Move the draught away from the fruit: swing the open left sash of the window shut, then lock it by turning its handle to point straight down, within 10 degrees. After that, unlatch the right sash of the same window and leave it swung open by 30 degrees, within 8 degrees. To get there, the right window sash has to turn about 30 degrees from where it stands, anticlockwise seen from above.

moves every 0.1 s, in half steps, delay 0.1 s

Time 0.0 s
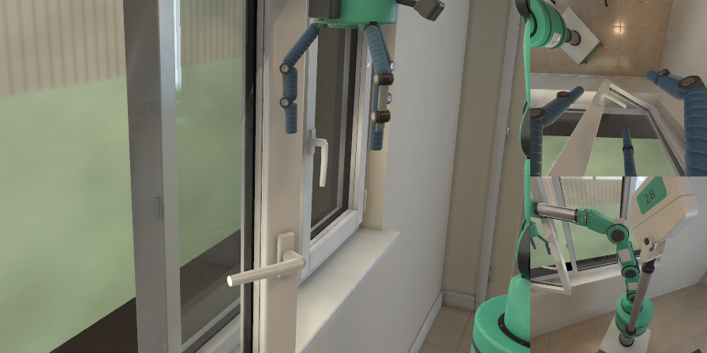C516 R525540447500600500531500405128e620491528

hold
R499504502502500501500
R497508500508498503500
R494516501513498505500
R493524499518498509500
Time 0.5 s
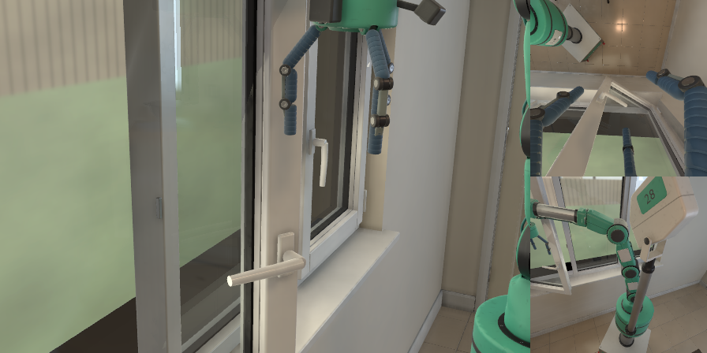C516 R524541447498600505532506406128e620492527

R492532501523496513500
R490536503527496514500
R489540501530496516500
R486540502530496516500
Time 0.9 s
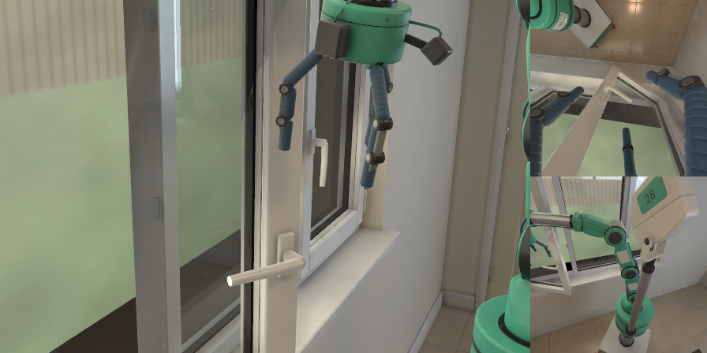C516 R522548447489597521533524409128e619493523

R489538501530496516500
R487540500533494516500
R487540500533494516500
R489538501530496516500
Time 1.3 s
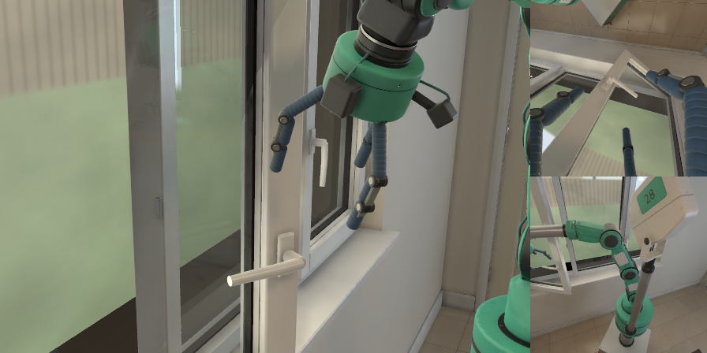C516 R519557447477587543532549419128e618496515

R488538503530496516500
R487540500530494516500
R488538499530494516500
R488536503532496517500
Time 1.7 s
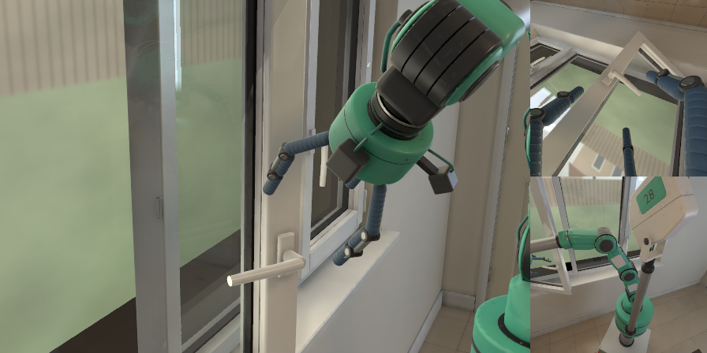C516 R516566448465570562527571435128e616500505

R486540502533496516500
R486544499532494515500
R486538502530494516500
R487536500530496516500
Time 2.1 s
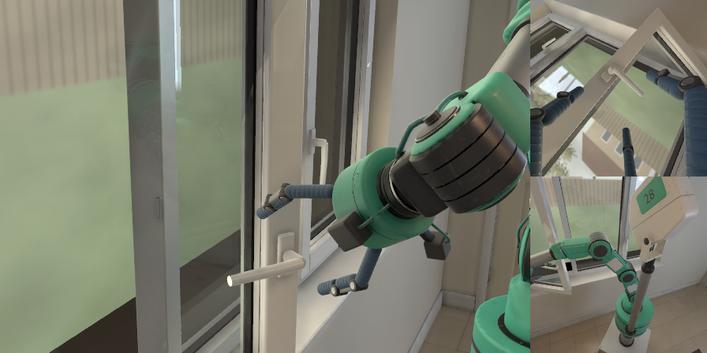C516 R513575448455549575520587455128e613506496

R487540497532496515500
R487538497533494516500
R487538497532494517500
R485538496530494516500
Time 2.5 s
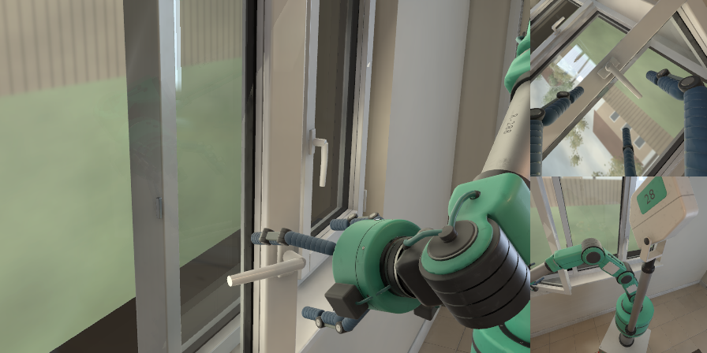C516 R511582447449528582512596475128e610511489

R487534497529496515500
R492526501526496513500
R493520499518496509500
R494516501512498507500
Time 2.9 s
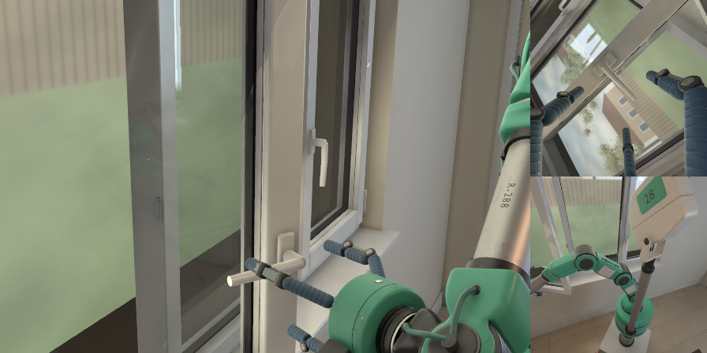C516 R508589447445506583503600495128e606519480

R497508500509498505500
hold
hold
hold
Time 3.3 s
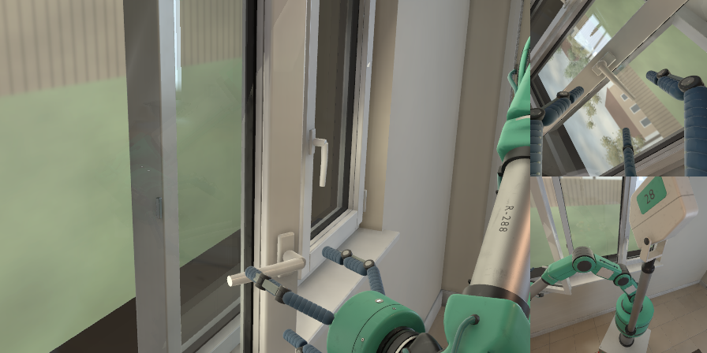C516 R508591447444500583500600500128e605522478

R499502502
R495500509
R488500519
R482500526
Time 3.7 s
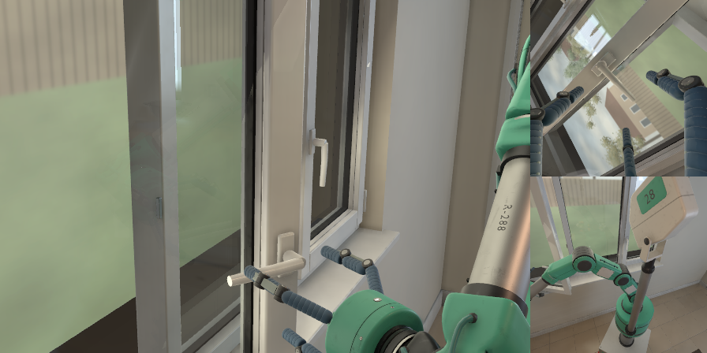C516 R507591448444500583500600500128e605522478

R480500532500502500500
R476502534
R474502536
R473502537
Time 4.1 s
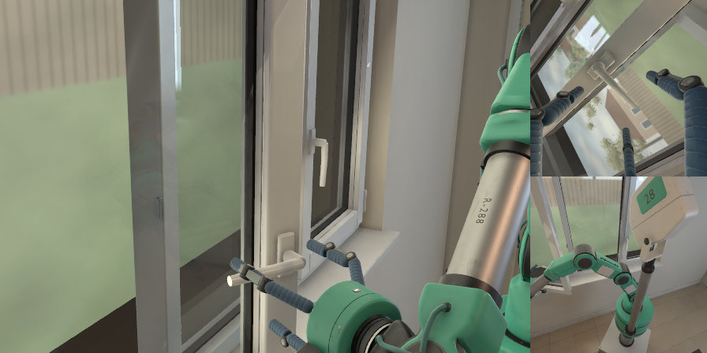C516 R501592456445500583500600500128e602521482

R476502534
R481502528
R487500520
R495498509
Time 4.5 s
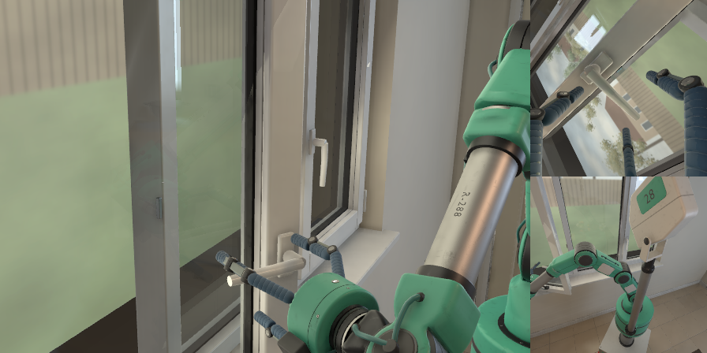C516 R497592462445500583500600500128e600520485

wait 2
R500500500500500500460
R499500502500500500460
R500500500500500500460
hold
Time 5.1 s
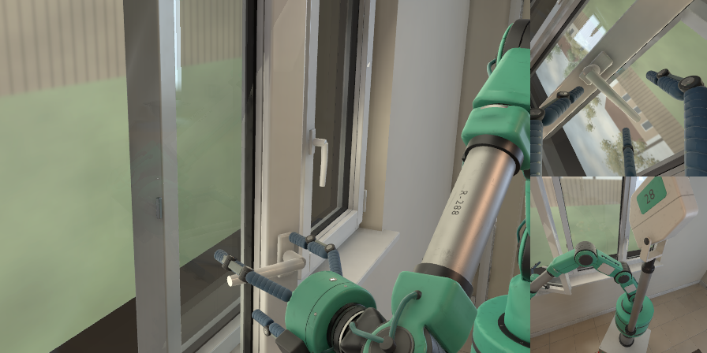C516 R497592463445500583500600500128e600519485

R500498500
R500498500500500500460
R502498501500500500460
R500500500500500500460
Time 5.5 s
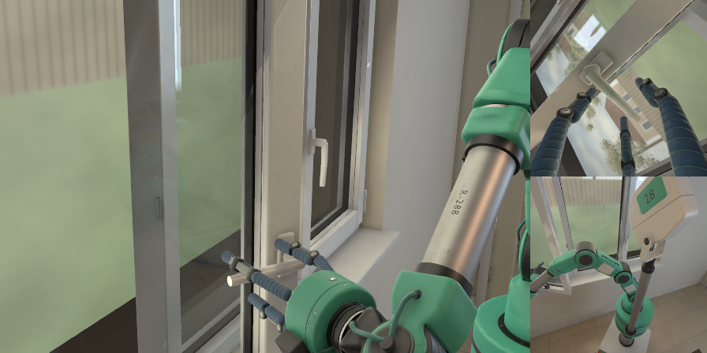C516 R497592463445500583500600500079e600519485

R500500500500500500460
R500500500500500500461
hold
R502502501
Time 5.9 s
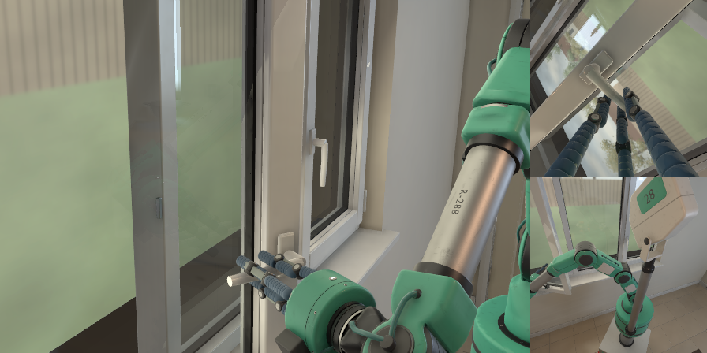C516 R497592462445500583500600500026e600519486

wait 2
R498502509500498500500
R493502515500496500500
R487502526498494499500
R481500534498492499500
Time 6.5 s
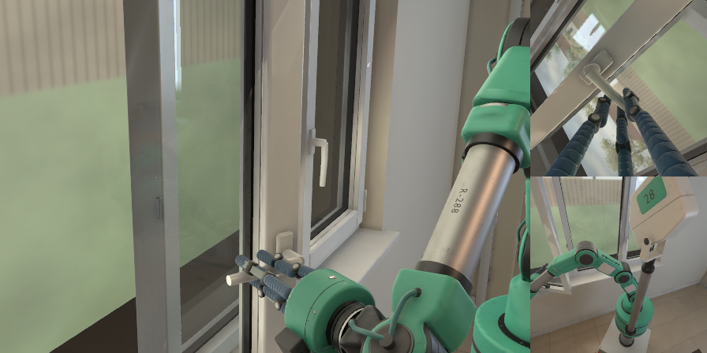C516 R496592464443499582500600500026e600518487

R475500542500490500500
R471500546500488500500
R469502547500488500500
R468502544500488500500
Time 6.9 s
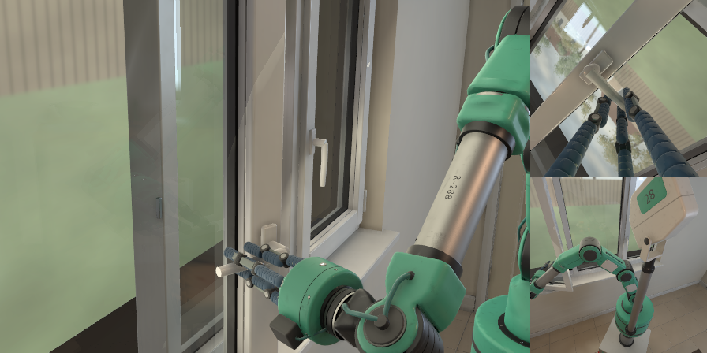C516 R491592472436500577500600500026e602514494

R468502541500488500500
R465502538498488499500
R463502537498488499500
R460500538500488500500
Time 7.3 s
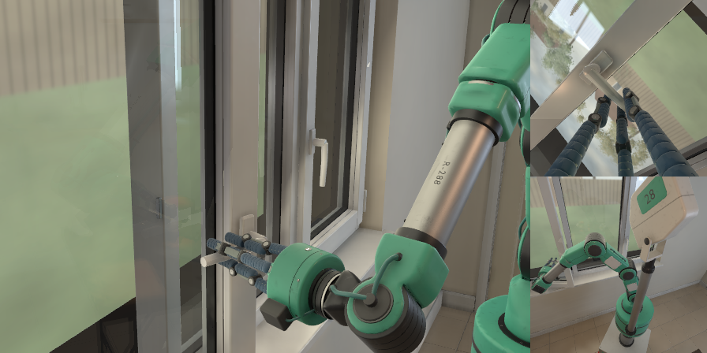C516 R484592481428499570500600500026e602510502

R460502535500488500500
R459502534500488500500
R457502532500488500500
R454502533498488499500
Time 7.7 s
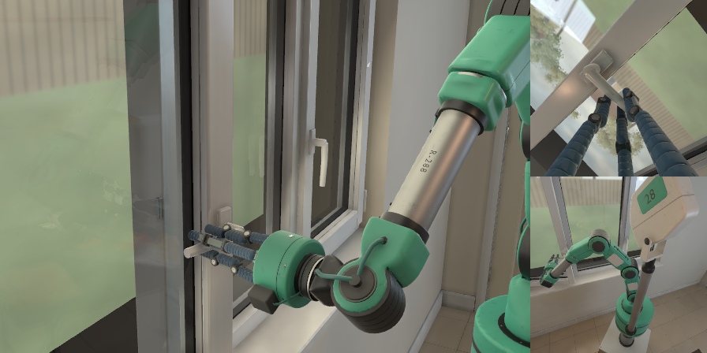C516 R475592490422499562500600500026e603507509

R454504530498488499500
R456504527500488500500
R459504524500490500500
R461504520500492500500
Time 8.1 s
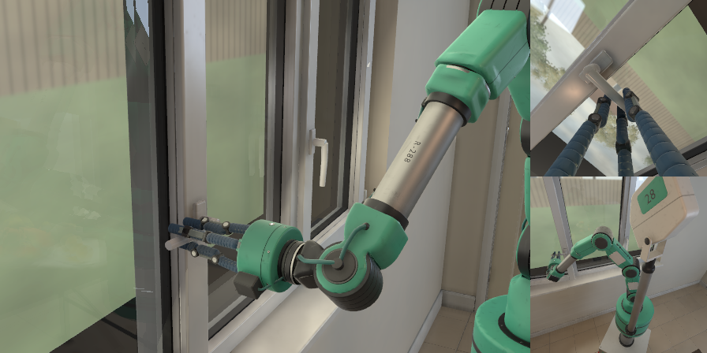C516 R466592498415499553500600500026e602505516

R466504517498492499500
R472504513498494499500
R478504508500496500500
R483504505500496500500
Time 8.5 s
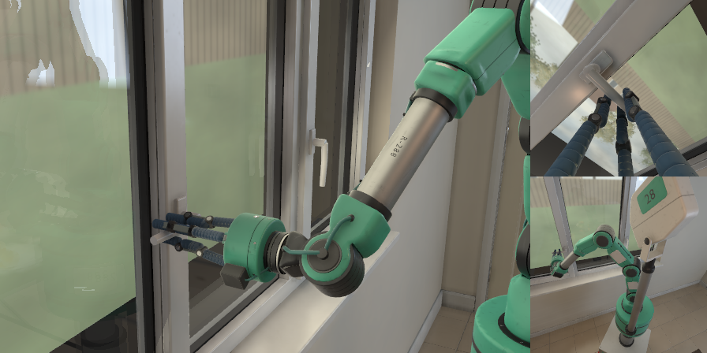C516 R459592502412500547500600500026e601505520

R488504503
R489504501500498500500
R490504500
R490502500498498499500
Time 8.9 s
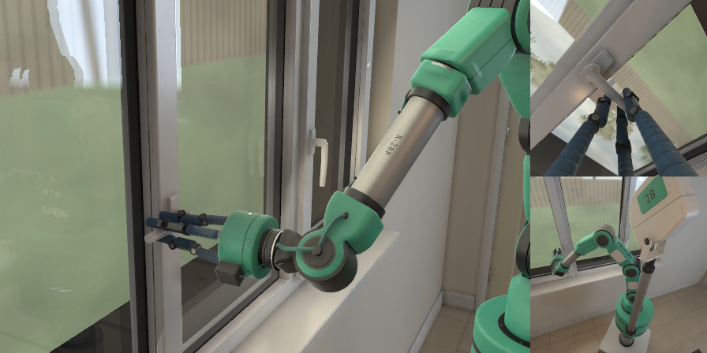C516 R456592504411499545499600500026e600504522

hold
hold
hold
R500506497505500497500
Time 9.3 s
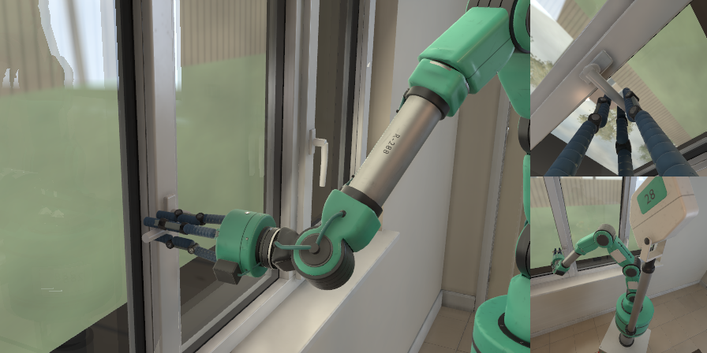C516 R456592505410500544500600500026e600504522

R498510499509500495500
R498516499517500491500
R499522502525500487500
R498526503534500483500
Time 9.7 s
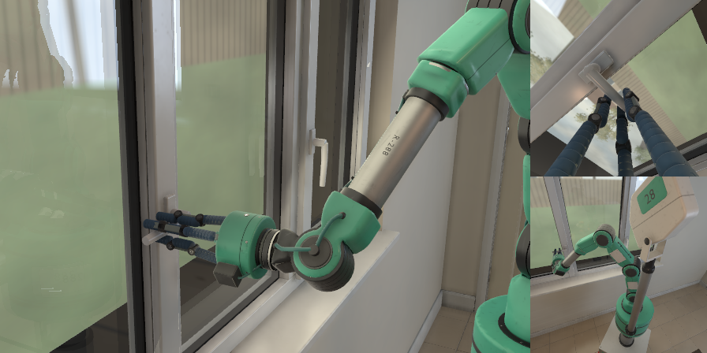C516 R456593505410500544504600509026e599505522

R499530504538500481500
R501530506540500481500
R501530508540500481500
R503530510539500480500
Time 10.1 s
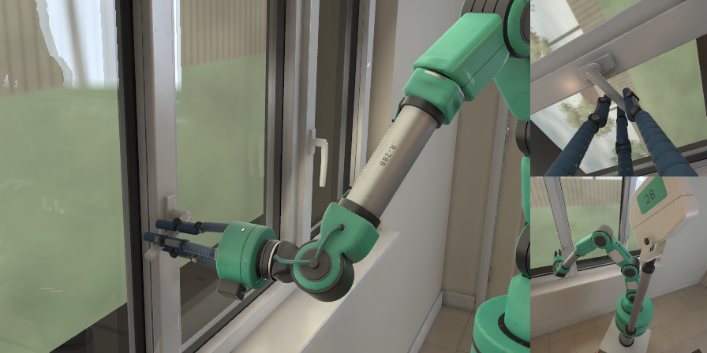C516 R456597505410499544514594530026e597506521

R501530511539500480500
R503528512539500480500
R505528514539500480500
R505526517539500480500
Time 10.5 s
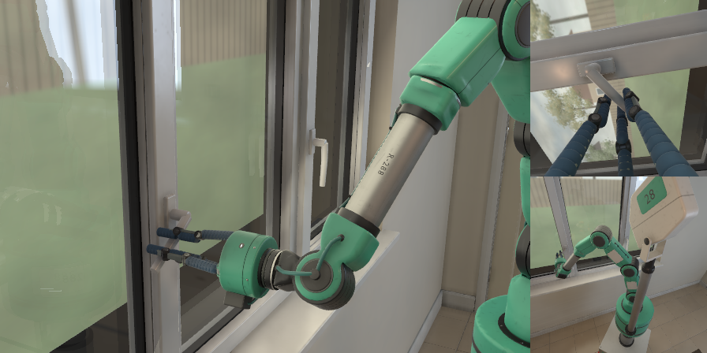C516 R457602507410499544525581553026e595507520

R505526517539502480500
R505524519540502481500
R507522523542502479500
R507520523539502480500
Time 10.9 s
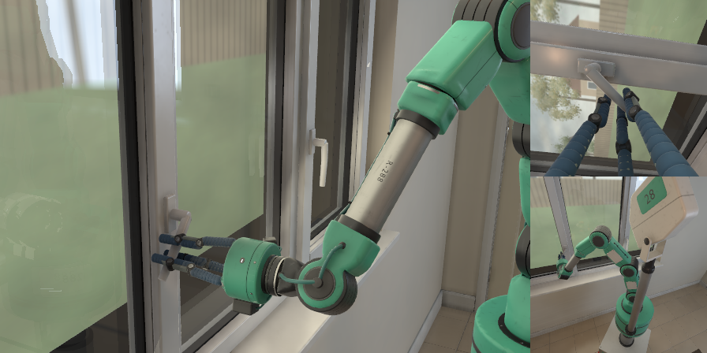C516 R458607510410499543535558573026e594508520

R507518523539502480500
R509516525540502481500
R510514526540502481500
R510512526540502481500
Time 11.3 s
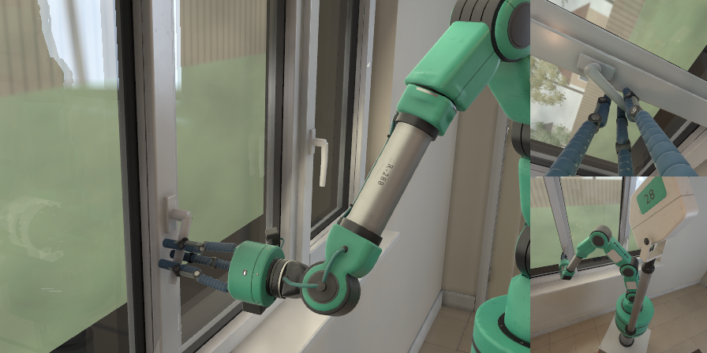C516 R460609514410500543541533585026e593508521

R510510526538502481500
R510508523534502483500
R508506522531502486500
R508504519524502488500
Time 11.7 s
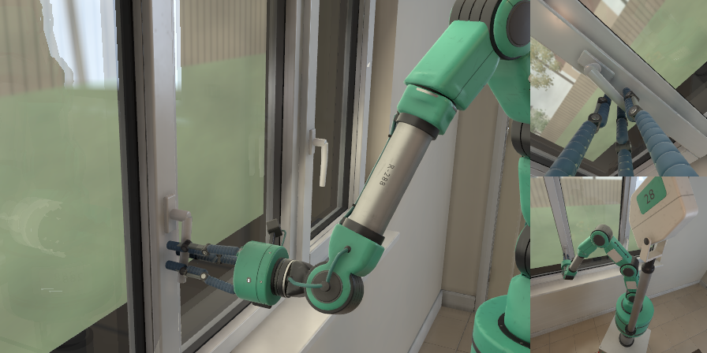C516 R462611517410500543543510590026e594507523

R506504515519502492500
R504504511512502494500
hold
hold
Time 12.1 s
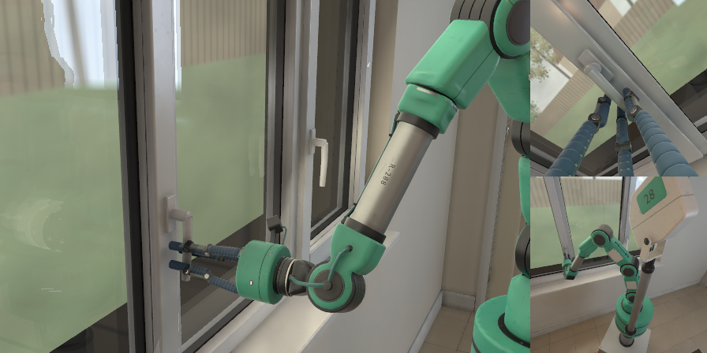C516 R463611518410500543543503590026e594507523

R502502507507502498540
R502502507507502498540
R502502507504502498540
R501504506504502498540
R500500500503502500540e492498494
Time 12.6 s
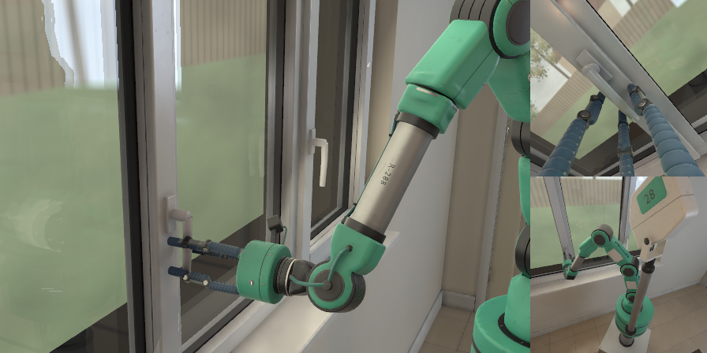C516 R463611519410500544544501590062e594507523

R500500500503502500540
R500498500503500500540
R500500500500500500540
R500498500500500500520
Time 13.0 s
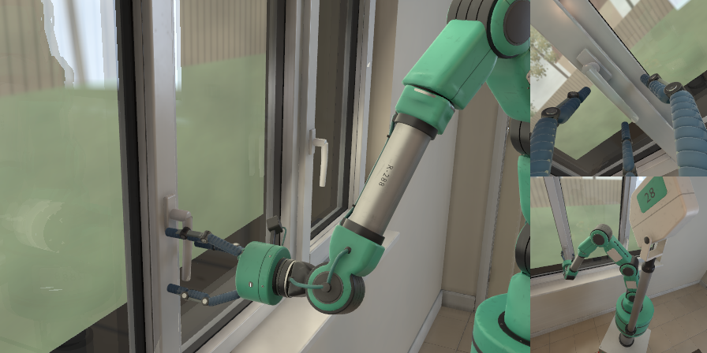C516 R463612519410500544544500590112e593506522

R500498500500500500500
R503498500
R511498496
R520500490
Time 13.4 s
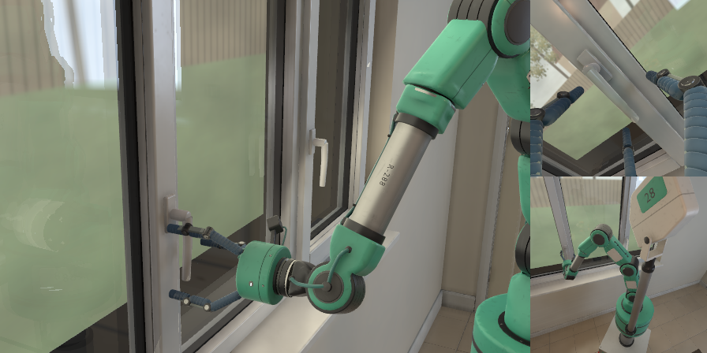C516 R463611519410500544544500590128e593506523

R534500483
R544502479
R550502475
R547500476
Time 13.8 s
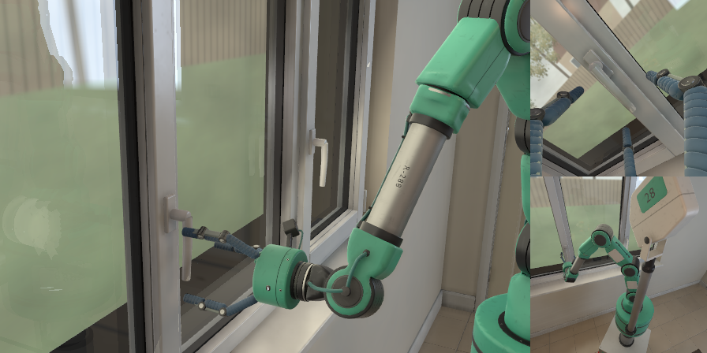C516 R472612514410500544544500590128e598505520

R536500480
R524500488
R512500494
hold
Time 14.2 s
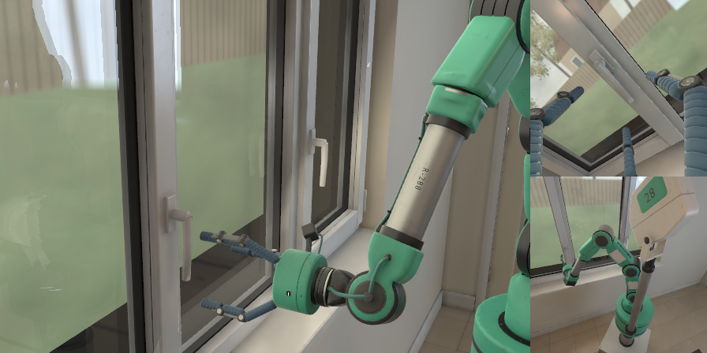C516 R478612511410500544544500590128e601504519

hold
hold
R504502508498502496500
R508508519495504491500
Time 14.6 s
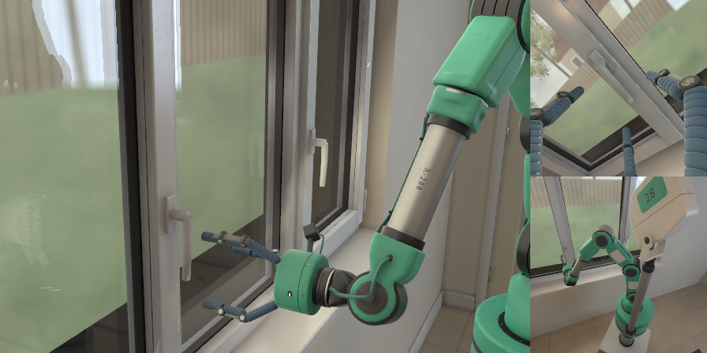C516 R478612511410500544544500590128e601504519

R515512530491504488500
R522516537490506484500
R529522548484508478500
R532524556481508475500
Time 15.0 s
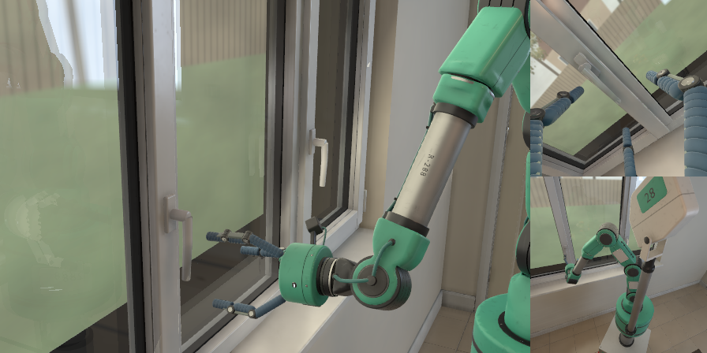C516 R482615518413512547548501588128e605501523

R537526560478508476500
R536528558476510476500
R536528558474510477500
R536526561473510479500
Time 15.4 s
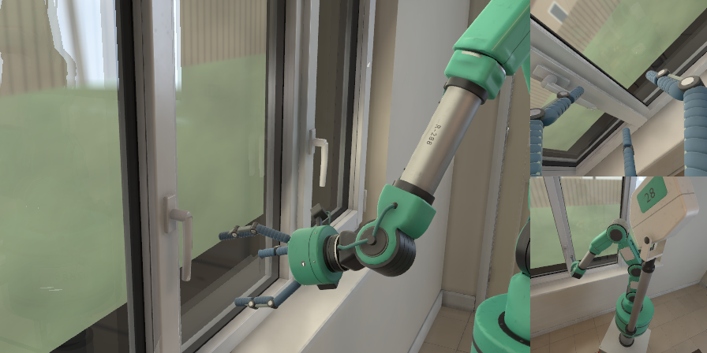C516 R490621531420535548554507584128e615495534

R537524560472508481500
R537524557474508482500
R537524560472508483500
R538522562470508487500
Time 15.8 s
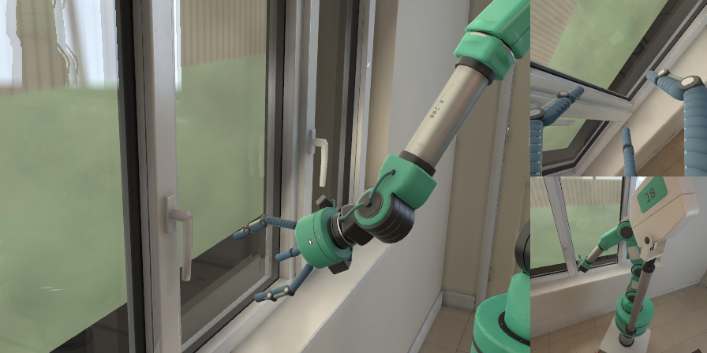C516 R499627545429556542560518578128e629489546

R538520565470508489500
R537518567472508491500
R538516568472508493500
R541514570471508495500e561500522
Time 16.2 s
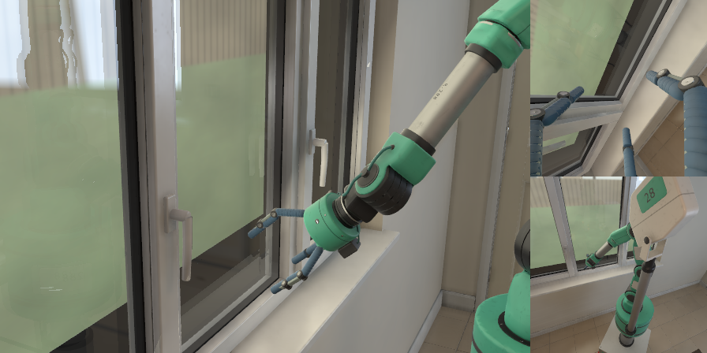C516 R507631560434569532566531569128e641487554

R543512569471508498500
R539510566471510498500
R538506568472512501500
R536506571473512502500
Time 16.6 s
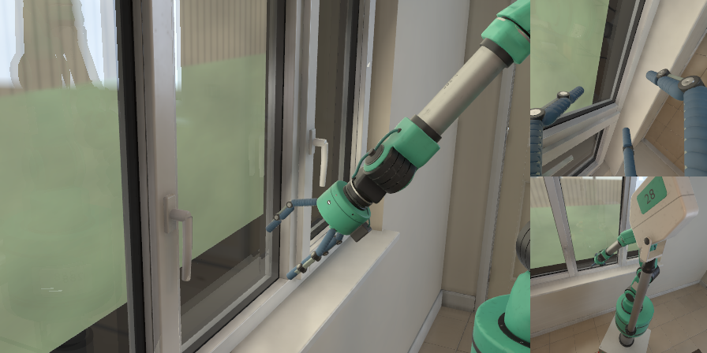C516 R515633572436574520569544558128e651488556

R539504571473512502500
R535500568473514505500
R531498570475514506500
R533494571474514507500
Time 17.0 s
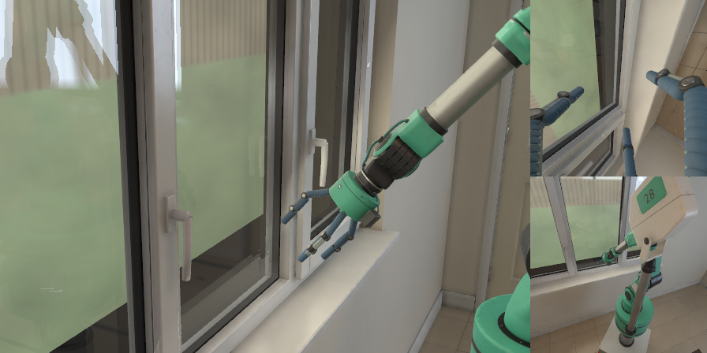C516 R524633590434575509571558538128e661491553

R530492572475516509500e507510485
R530492572477516510500
R530488569476516512500
R527486567476516512500
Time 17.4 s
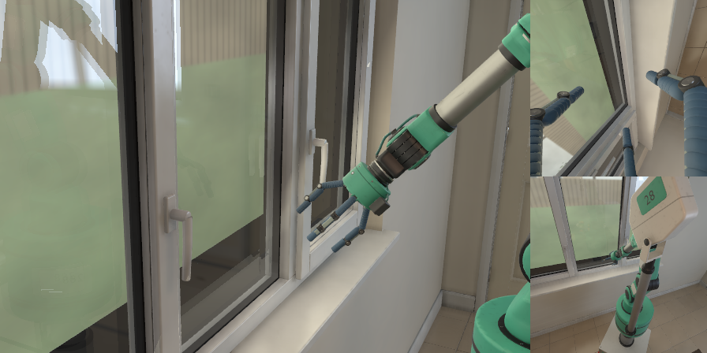C516 R530631603429571502569569521128e661493550

R526488561477518513500
R526488558478520516500
R522488556479520517500
R519486553481520518500
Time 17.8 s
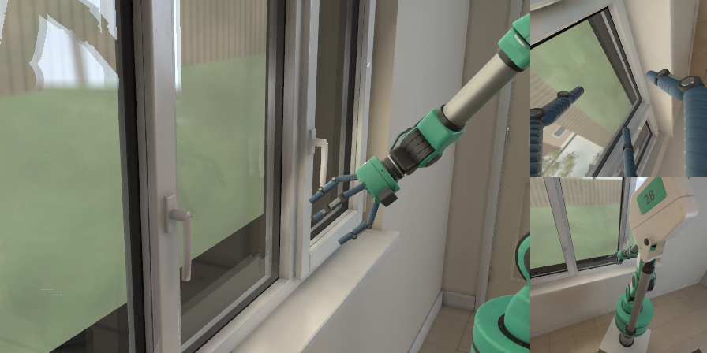C516 R536629617422562500562578498128e657493550

R519484550481520521500
R519482553481520521500
R519482550483520522500
R519482550484522523500
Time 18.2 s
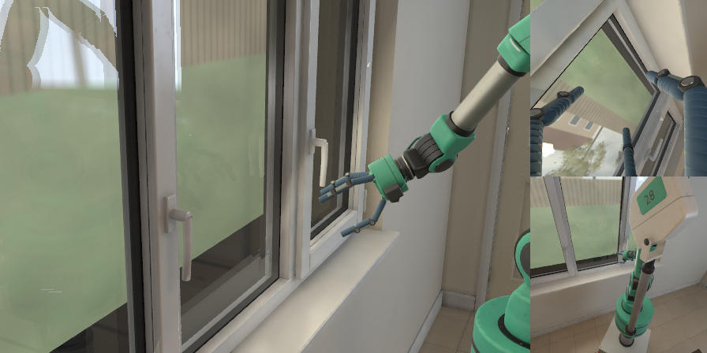C516 R541625628413550503548585478128e654494553

R519482550486522525500
R518480552487522526500
R518480552489524524500
R519478550490524525500
